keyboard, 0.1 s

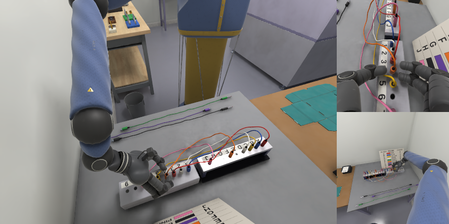R -38 564 209, 64 77 9, 24 -9 -97, 26, tips 0 -25 159, 15 24 161, -15 23 160. Base. Camera 652, -4 73 68, 100 5 0

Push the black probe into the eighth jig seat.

> r12 x1
